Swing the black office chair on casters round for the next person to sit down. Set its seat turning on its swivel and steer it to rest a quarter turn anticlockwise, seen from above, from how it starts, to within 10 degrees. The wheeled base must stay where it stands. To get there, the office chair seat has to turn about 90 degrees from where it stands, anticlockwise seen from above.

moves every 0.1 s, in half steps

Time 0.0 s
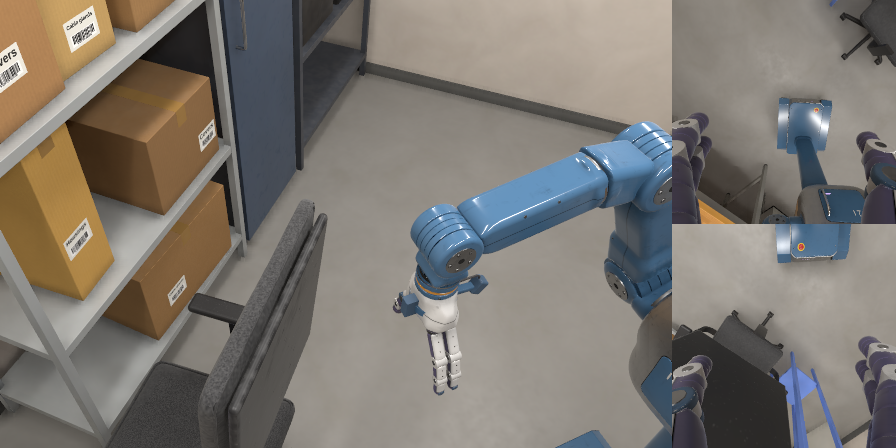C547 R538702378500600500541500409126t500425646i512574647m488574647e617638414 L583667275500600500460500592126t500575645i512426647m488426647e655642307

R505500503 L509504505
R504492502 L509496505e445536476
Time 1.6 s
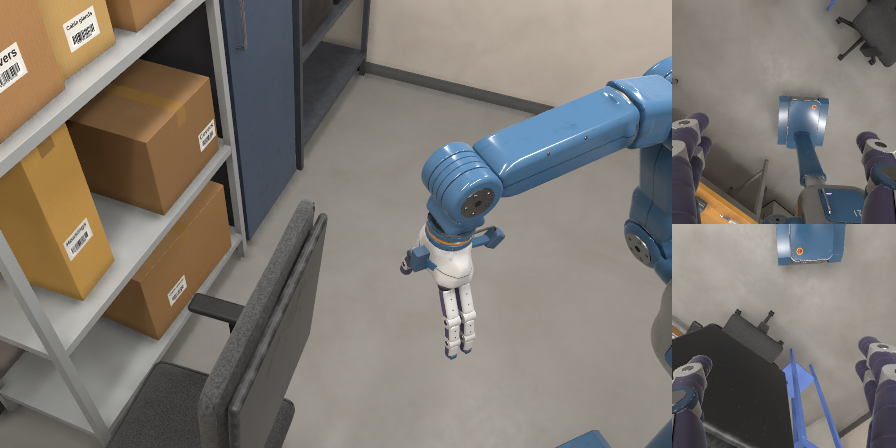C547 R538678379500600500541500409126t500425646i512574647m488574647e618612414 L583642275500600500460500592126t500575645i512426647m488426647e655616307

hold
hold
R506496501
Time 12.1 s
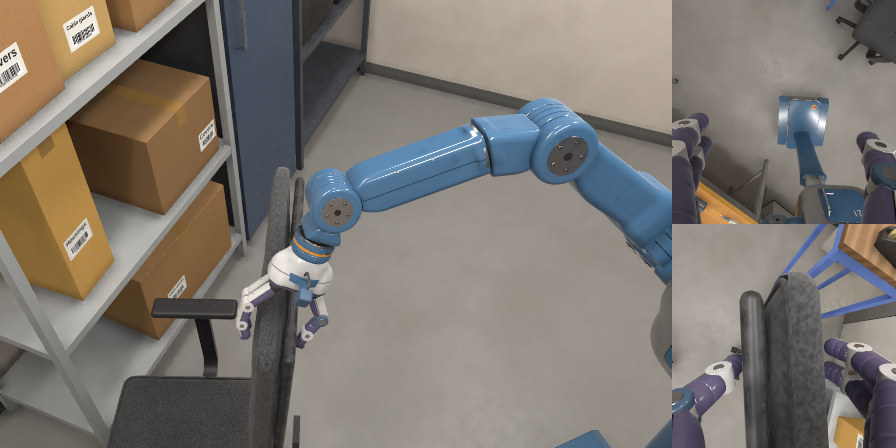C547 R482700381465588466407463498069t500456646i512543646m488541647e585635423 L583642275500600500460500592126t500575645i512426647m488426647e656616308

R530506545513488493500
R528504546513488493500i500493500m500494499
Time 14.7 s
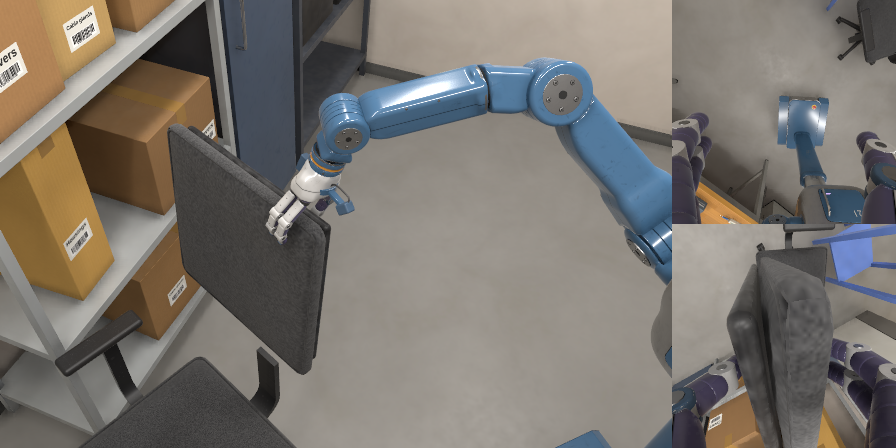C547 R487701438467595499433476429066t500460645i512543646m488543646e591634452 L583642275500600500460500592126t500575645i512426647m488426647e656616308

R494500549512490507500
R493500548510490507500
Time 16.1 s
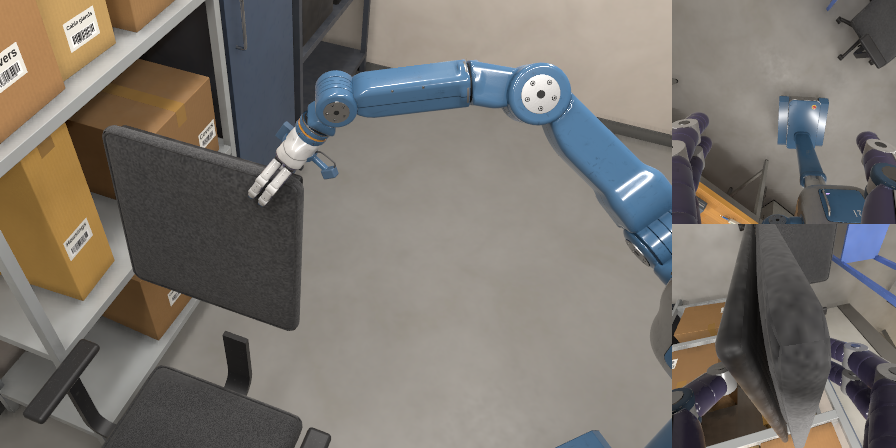C547 R473701463449586501463479409066t500458645i512540646m488542647e589642462 L583642275500600500460500592126t500575645i512426647m488426647e656616307

R500498521503496506500t500512499
R501498519502496505500
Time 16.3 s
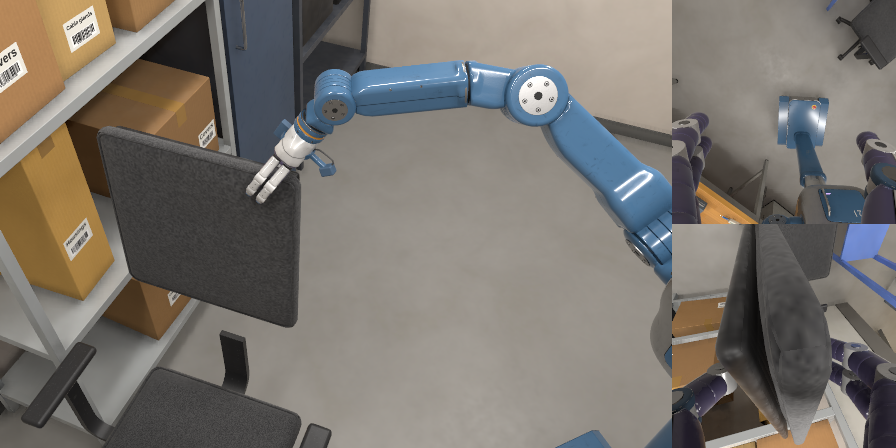C547 R472701464447585501466480408066t500458645i512541646m488542647e588643462 L583642276500600500460500592126t500575645i512426647m488426647e656616308

R502498517502496505500
R503498515502498505500
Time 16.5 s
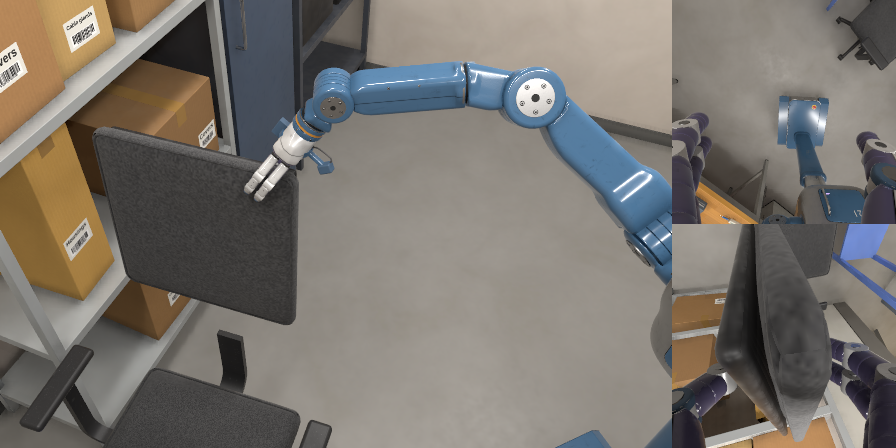C547 R470701466446584500468479407066t500458646i512540646m488542647e588645463 L583642275500600500460500592126t500575645i512426647m488426647e656616308

R506498514500500504500
R507498513501500503500
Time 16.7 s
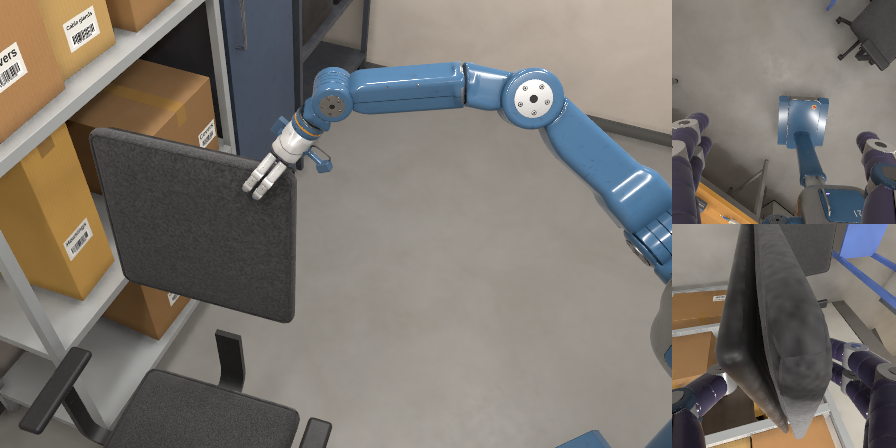C547 R469701467445583499470479407066t500458646i512541646m488542647e587645463 L583642275500600500460500592126t500575645i512426647m488426647e656616308

R511498510501500503500
R512496507501500503500
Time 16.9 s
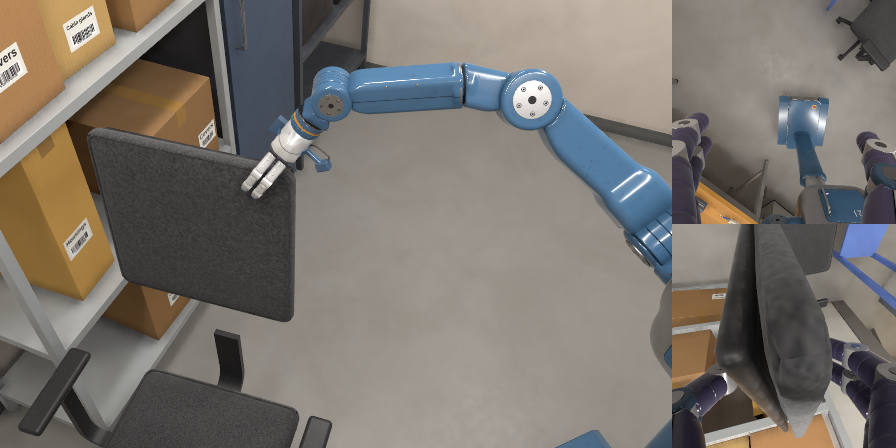C547 R469701467444583499471479407066t500458646i512541646m488542647e587646463 L583642275500600500460500592126t500575645i512426647m488426647e656616308

R511496508
hold
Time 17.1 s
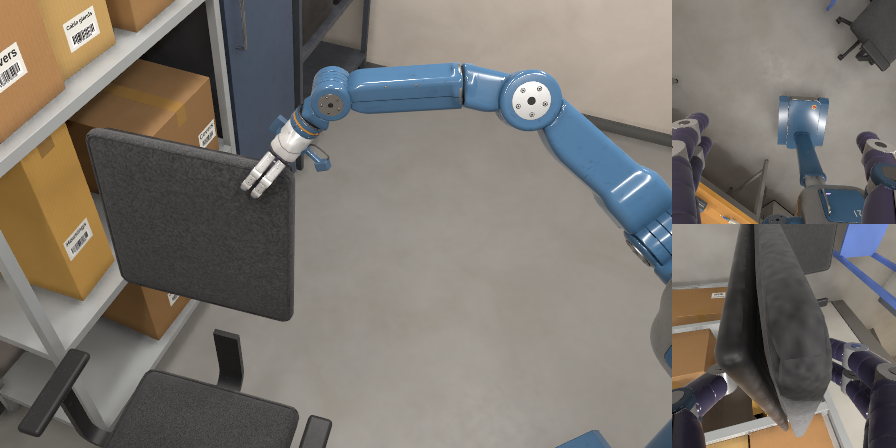C547 R468701468444583499471480407066t500458646i512541646m488542647e587646463 L583642275500600500460500592126t500575645i512426647m488426647e656616308

R513496505499502502500
R514496503
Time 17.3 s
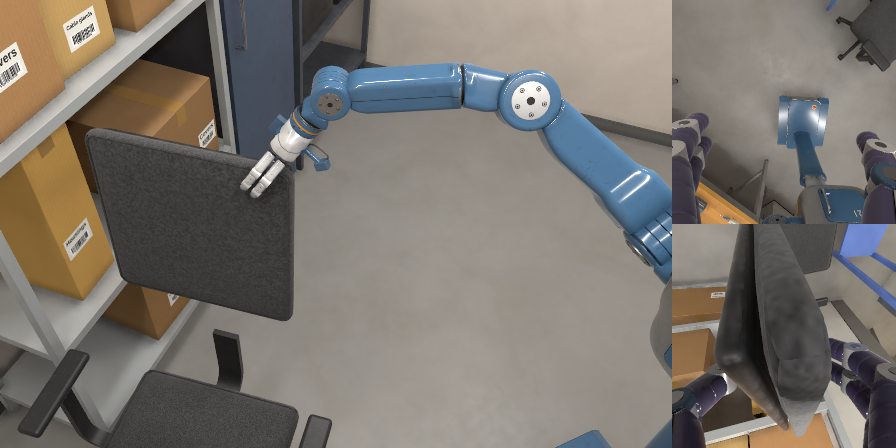C547 R468701468444583499471479406066t500458646i512540646m488542647e587646463 L583642275500600500460500592126t500575645i512426647m488426647e656616308

hold
hold
hold
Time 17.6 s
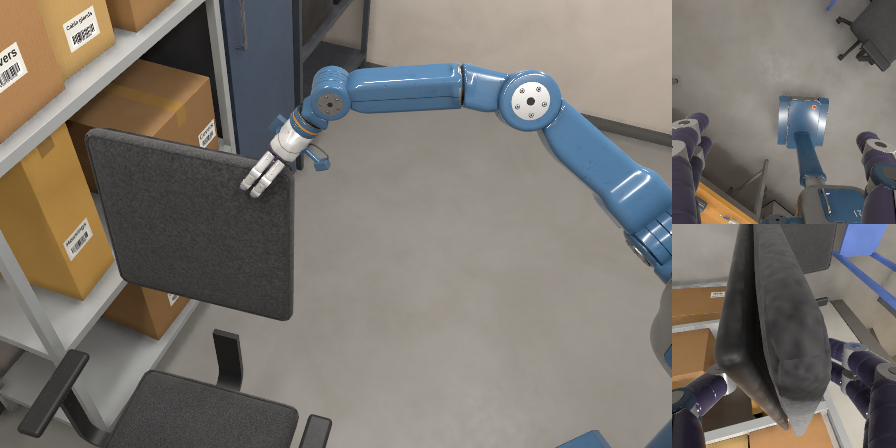C547 R468701468444583499471479406066t500458646i512540646m488542647e587646463 L583642276500600500460500592126t500575645i512426647m488426647e656616308

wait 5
R516498504500502500500
hold
hold
hold
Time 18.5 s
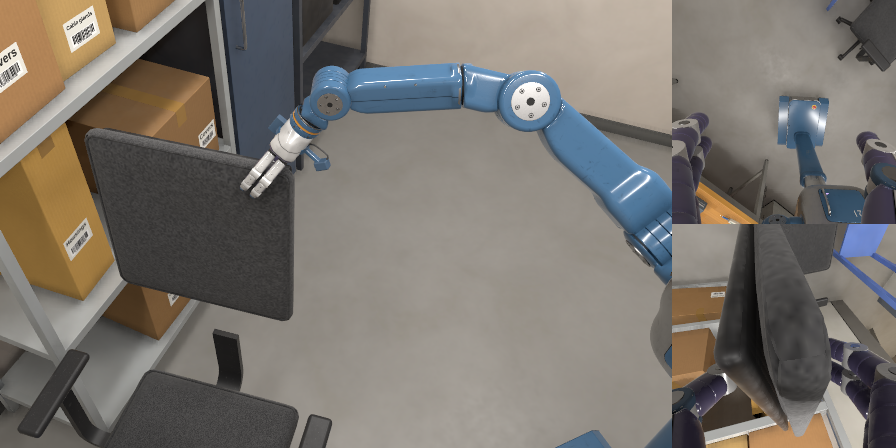C547 R468701468444583499471479406068t500457646i512541646m488543647e587646463 L583642275500600500460500592126t500575645i512426647m488426647e656616308

Rt500507499i500497500m500494499
Rt500501500i500499500m500499500
Rt500498500i500502500m500502500
Rt500496500i500504500m500504500
Rt500493500i500509500m500508500
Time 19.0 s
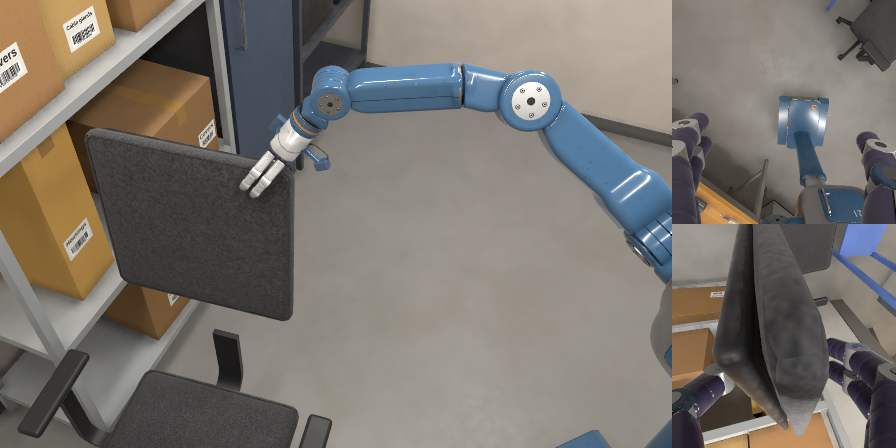C547 R468701468444583499471479406072t500455646i512543647m488545647e587646463 L583642275500600500460500592126t500575645i512426647m488426647e656616308

Rt500480499i500520500m500519500
Rt500483500m500516500
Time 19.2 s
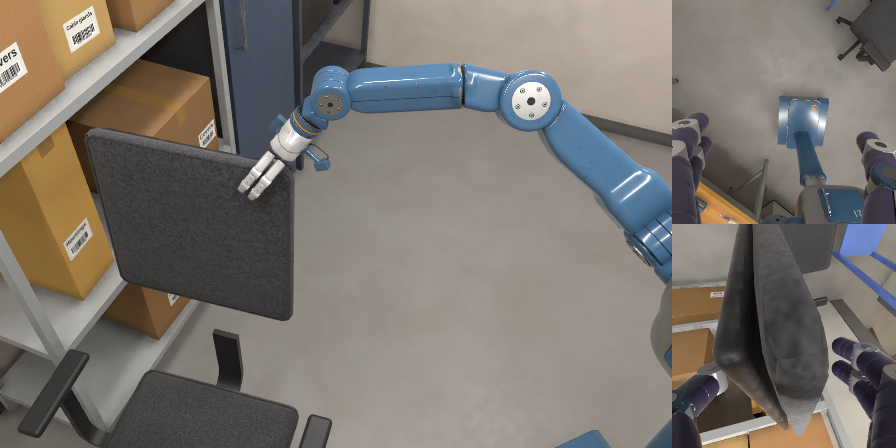C547 R468701467444583499471479407095t500443646i512555647m488556647e587646463 L583642275500600500460500592126t500575645i512426647m488426647e656616308

hold
hold
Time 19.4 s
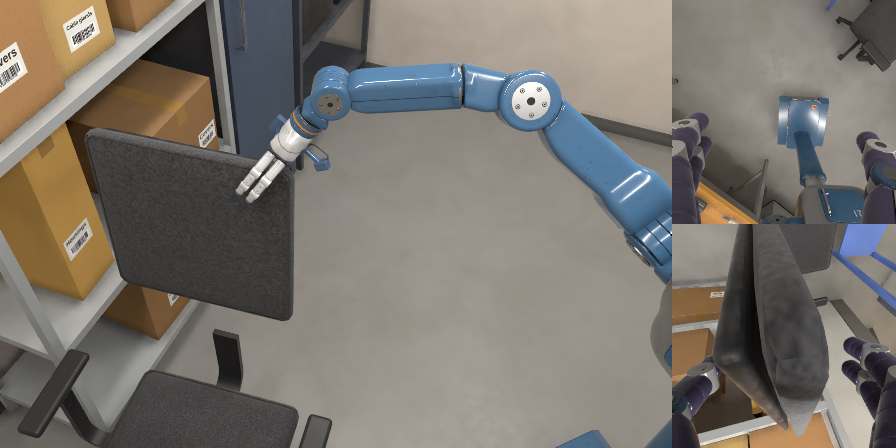C547 R468701467444583499471479407107t500437646i512561647m488561647e587646463 L583642275500600500460500592126t500575645i512426647m488426647e656616308

hold
hold
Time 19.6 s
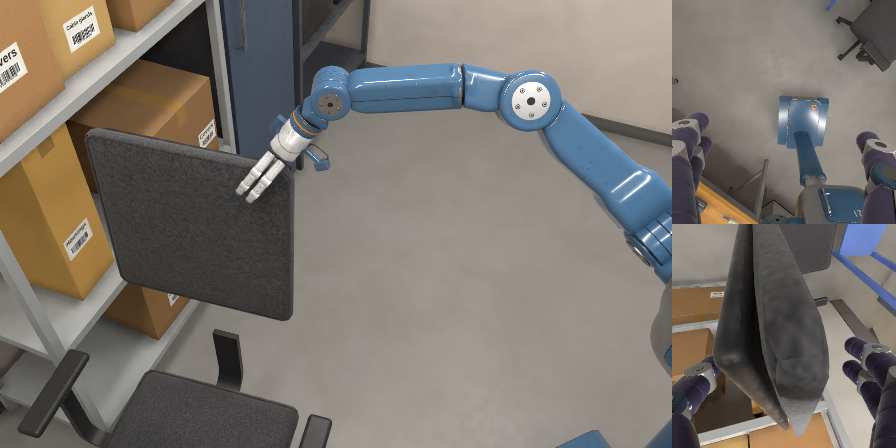C547 R468701467444583499471479407108t500437646i512562647m488562647e587646463 L583642275500600500460500592126t500575645i512426647m488426647e656616308

hold
R516498504t500498500i500503500m500502500
R516494504
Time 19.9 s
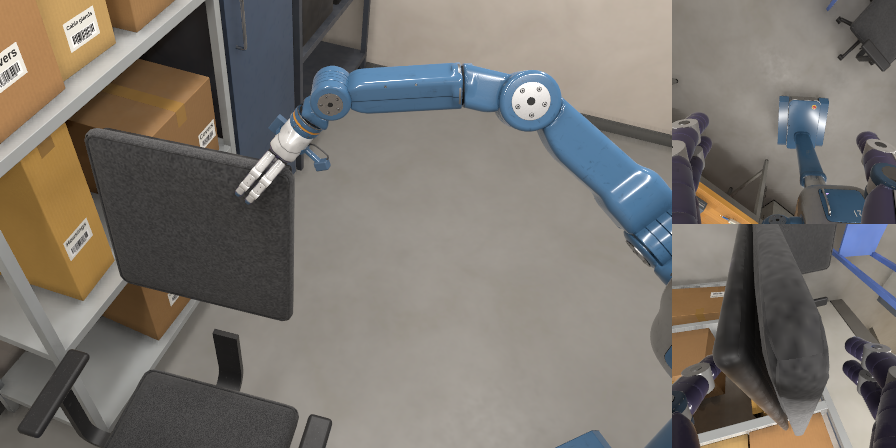C547 R468701467444583499471479407109t500436646i512562647m488562647e587646463 L583642275500600500460500592126t500575645i512426647m488426647e656616308

R518488505t500497500i500504500m500504500
R520482504
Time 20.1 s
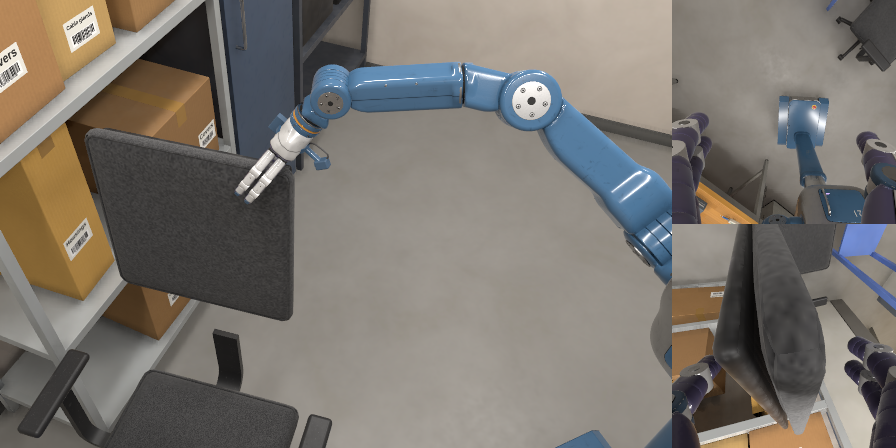C547 R468700467444583499471479407112t500435646i512564647m488564647e587646463 L583642275500600500460500592126t500575645i512426647m488426647e656616308

R524476501t500497500i500503500m500504500
R526470502
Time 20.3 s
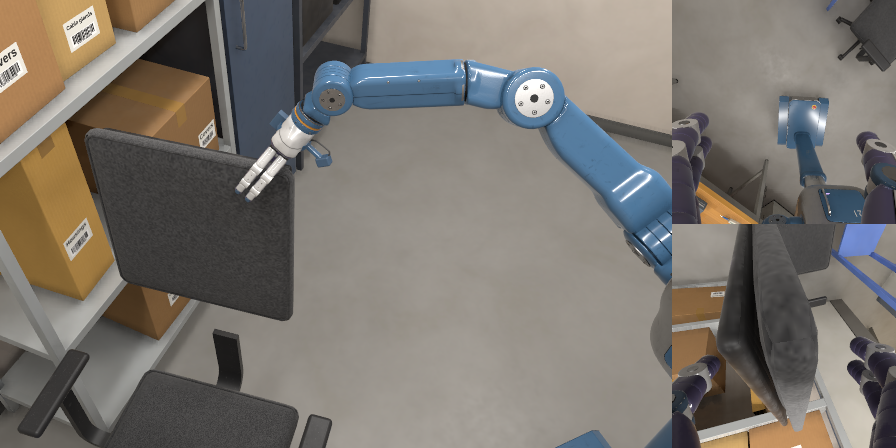C547 R469697467444583499471479407117t500432646i512567647m488567647e588645463 L583642275500600500460500592126t500575645i512426647m488426647e656616308

R530468502t500496500i500503500m500503500
R533466502
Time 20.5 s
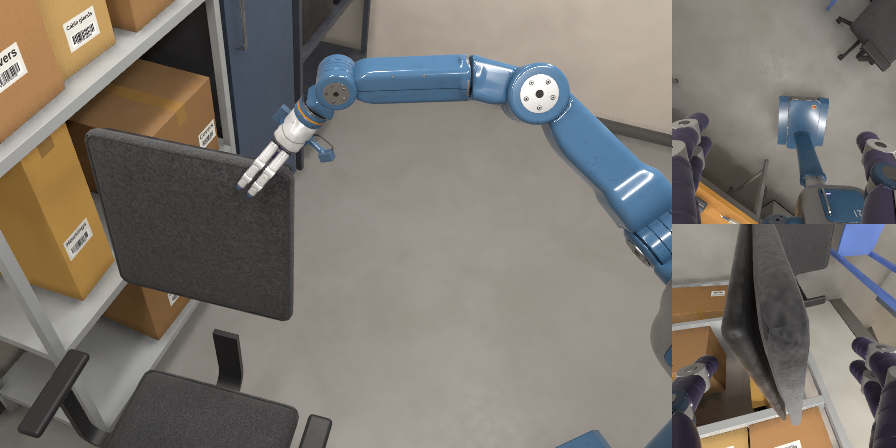C547 R471694467443582499471479407121t500430645i512568646m488569647e590643464 L583642275500600500460500592126t500575645i512426647m488426647e656616308

R534464500t500496500i500504500m500503500
R533464497t500498500
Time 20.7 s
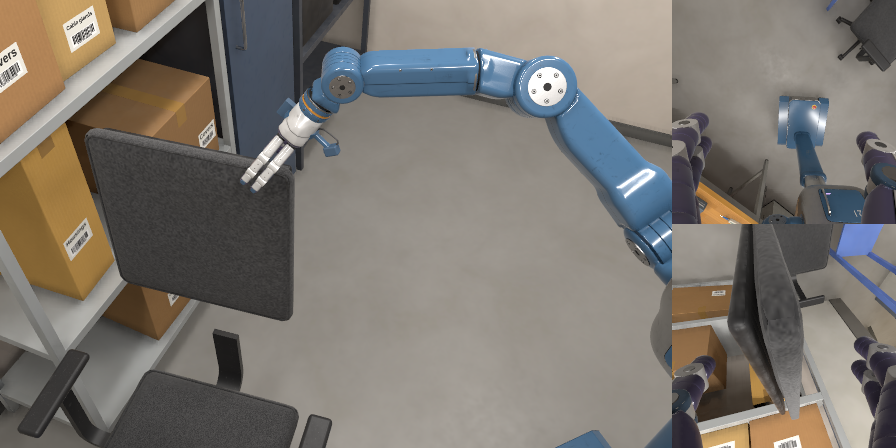C547 R472691466443582499471479407124t500428645i512570646m488570647e592641465 L583642275500600500460500592126t500575645i512426647m488426647e656616307

R535468494t500497500i500504500m500504500
R539468491i500502500
